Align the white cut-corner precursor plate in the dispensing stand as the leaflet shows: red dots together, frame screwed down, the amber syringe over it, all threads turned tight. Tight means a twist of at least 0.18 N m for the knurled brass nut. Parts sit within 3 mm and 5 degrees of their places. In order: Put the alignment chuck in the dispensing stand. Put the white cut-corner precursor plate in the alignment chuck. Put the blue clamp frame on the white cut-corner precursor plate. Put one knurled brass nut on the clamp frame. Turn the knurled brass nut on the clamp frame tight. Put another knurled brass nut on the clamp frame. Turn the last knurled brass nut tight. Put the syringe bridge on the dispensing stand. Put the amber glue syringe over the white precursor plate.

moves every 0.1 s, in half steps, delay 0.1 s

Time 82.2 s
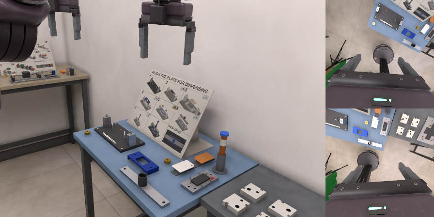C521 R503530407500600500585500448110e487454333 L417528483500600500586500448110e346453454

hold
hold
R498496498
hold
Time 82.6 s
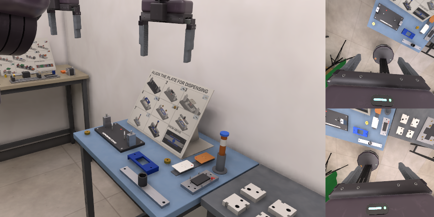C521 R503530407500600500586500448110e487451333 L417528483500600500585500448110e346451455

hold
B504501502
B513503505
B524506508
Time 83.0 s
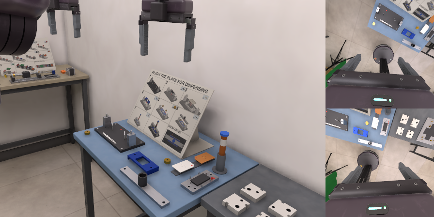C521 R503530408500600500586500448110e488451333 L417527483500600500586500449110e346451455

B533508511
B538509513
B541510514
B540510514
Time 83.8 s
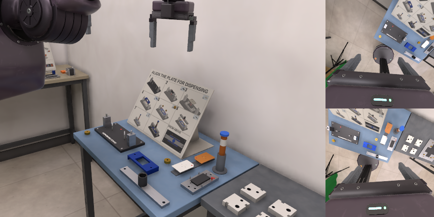C521 R508530447500600499589500455110e498451369 L416528516500600500589500455110e347451481

hold
hold
hold
hold
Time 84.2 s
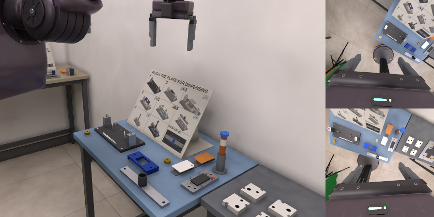C521 R507530448500600500589500455110e498451372 L416527517500600500589500455110e347450483

hold
hold
hold
hold
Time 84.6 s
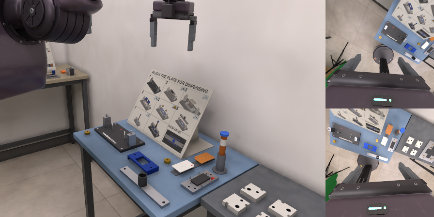C521 R508530449500600499589500455110e498451373 L416528518500600500589500455110e348451483

L495496493
R496498496500500500463 L496498496500500500460
R502510496502502498500 L494492497500504500460
R511528493506502499500 L488486499500508500460
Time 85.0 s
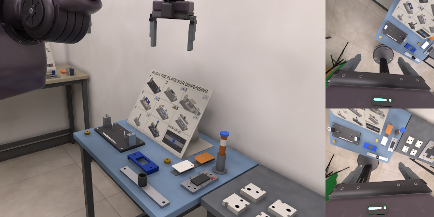C521 R508530448500600500589500455110e498451373 L416527517500600500589500455110e347451483

R524556483510504497500 L476494497500516500500
R535584474517508494500 L463512492500524500460
R542602466521510494500 L459546489500526500460
R546610465523512492500 L463580492500522500500
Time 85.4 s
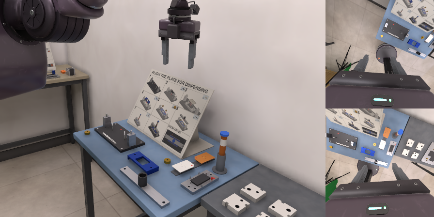C521 R515545444503600509587502451073e505461365 L410529517500600500582500443058e343450483

R544604469521510492500e531602437 L468592497500520500500e477532528
R537590476517508492500e509570451 L474588501500518498500e481538530
R533584477515508492500e492518467 L475584503500516498500e484548536
R535594474513510491500e490498483 L474594503500516500500e487560545
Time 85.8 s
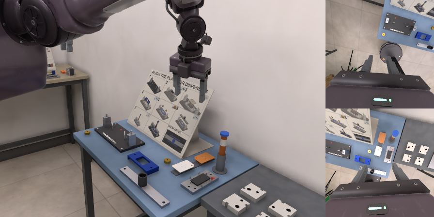C521 R524567438509597524584506446073e512481351 L405548516500600500572500431040e336457489

R541608470513512493500e503520490 L473606505500516500500e491566545
R545618475506514497500 L481614504500512500500e497578546
R542622481498518500500 L492614499502508500500e503582543
R533612492485518506500 L496602500502506498500e504574533
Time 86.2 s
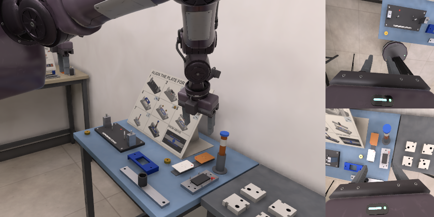C521 R533592433514595528578507438073e512486349 L400572517500600500565500424040e333472498

R520596500477518512500 L496586500e510554521
R510592501474518515500e511672549 L494580499500502500500e516544518
R504600504474516517500e500650574 L494586499e514560520
R499602512476514517500e492624590 L494588499
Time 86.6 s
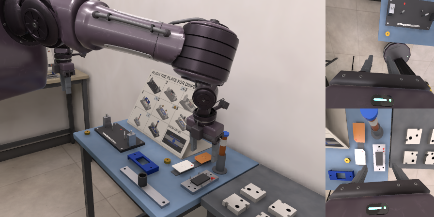C521 R538615434507599511569503427073e517517356 L400592517500600500563500422040e335485504

R495582508483508510500 L496570500
R496550502492504503500 L496542500
R498522496 L496518496
hold
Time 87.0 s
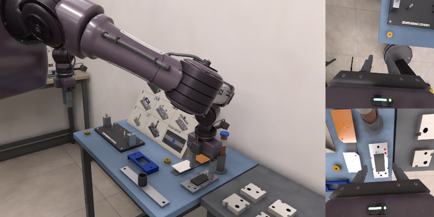C521 R537631436500600500565500424073e516535369 L400606518500600500563500422040e338495507

hold
hold
hold
hold
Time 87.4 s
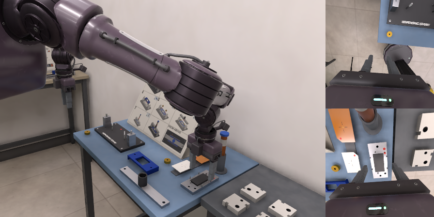C521 R538631435500600500564500424073e516536369 L400606517500600500563500422040e338495507

R496496500 L496498500
R496496500 L494498499
R496496500
hold
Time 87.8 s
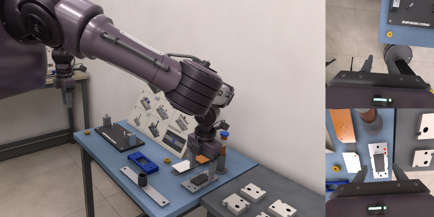C521 R537631435500600500564500424073e516536369 L400606517500600500563500422040e338495507

hold
hold
R498508498500498500500
R496520498
R496530500
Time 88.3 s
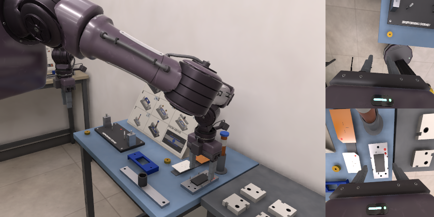C521 R538631436500600500565500424073e515536369 L400606517500600500563500422040e338495507

R498536498
R498532498
R498522498
R498510500
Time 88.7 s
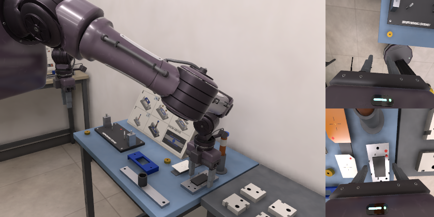C521 R537639435500600500565500424073e514540371 L400606517500600500563500422040e338495507

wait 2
R496496498500500500460
R496498500500500500460
R498498500500500500460
hold
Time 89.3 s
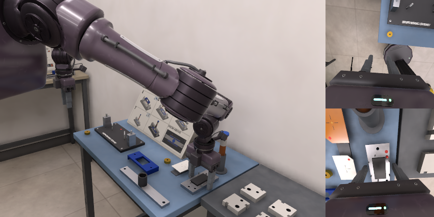C521 R537641436500600500565500424073e514541372 L400606517500600500563500422040e338495507

hold
R498498498500500500460
R498498498500500500490
R496498498500500500490
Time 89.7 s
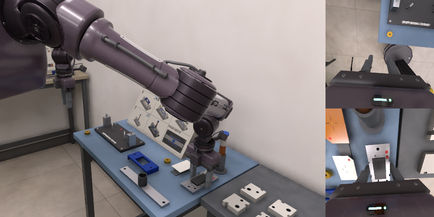C521 R537641436500600500565500424058e514541372 L399606517500600500563500422040e338495507

R496498498500500500490
hold
hold
R498498500
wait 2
R496482500
R489466505500496500500
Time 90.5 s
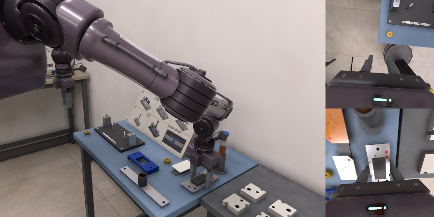C521 R537641436500600500565500424058e514541372 L400606517500600500563500422040e338495507

R469450525502486498500
R443440544500474498500
R423446560500464500500e504504541
R412458573500456500500e507500561
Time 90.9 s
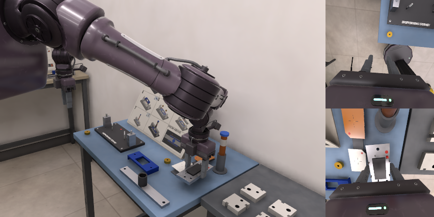C521 R533633439500600501571500429058e515539372 L400606517500600500563500422040e338495507

R409466581500452500500e510490578
R413466581500448500500e507482587
R415466581500444500500e501474597
R414468583500442500500e497466604
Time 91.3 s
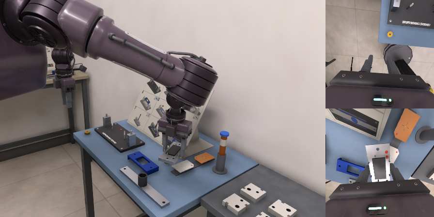C521 R512624458500600500593500462058e517536387 L399606517500600500563500422040e338495507

R416470585500442500500e488462611
R416472587500442500500e477456614
R416476585500448500500e465456613
R414480585502452500500e452462609
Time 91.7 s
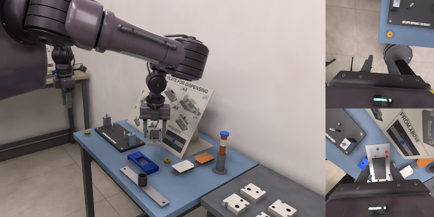C521 R494618477500600500600500506058e514528410 L399606517500600500563500422040e338495507

R412486583502456500500e438472606
R411490581502460500500e427484599
R409494579500464498500
R409500577500468500500
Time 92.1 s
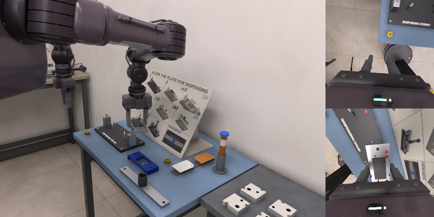C521 R475616496500600500592500540058e502522432 L399606517500600500563500422040e338495507

R416516569502470500500
R429530559502474500500
R458532536502484500500
R483528512
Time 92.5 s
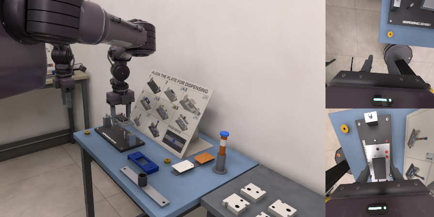C521 R459619511500600500581500558058e481524448 L399606518500600500563500422040e338495507

R498520500
R503510494
R503504494
hold
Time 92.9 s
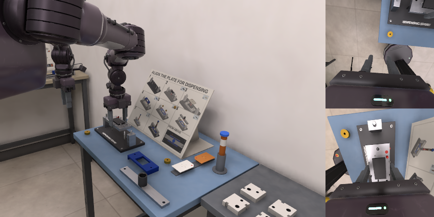C521 R455625515500600500579500562058e476526449 L399606517500600500563500422040e338495507

hold
hold
hold
hold
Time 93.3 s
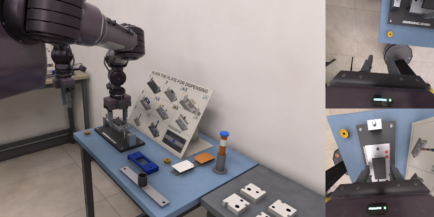C521 R455625515500600500579500562058e475527449 L399606518500600500563500422040e338495507

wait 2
R501496494
R503496492
R503496490
hold
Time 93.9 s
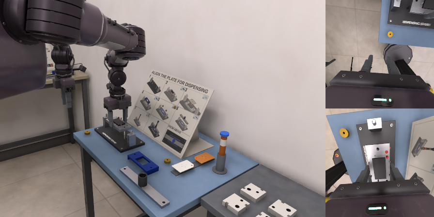C521 R455625514500600500579500562058e476527449 L399606518500600500563500422040e338495507

hold
hold
R500502496500498500500
R500506496
R498508496500498500500
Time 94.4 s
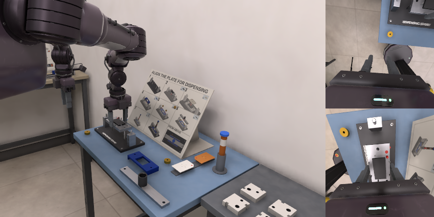C521 R455626514500600500578500562058e476527449 L399606518500600500563500422040e338495507

R498510496
R501516494
R501524494
R500528496
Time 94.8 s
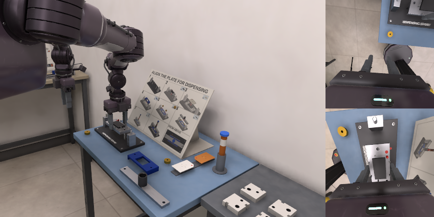C521 R455629514500600500578500563058e474529449 L399606518500600500563500422040e338495507

R500526496
R501524494
R502520496
R500512496
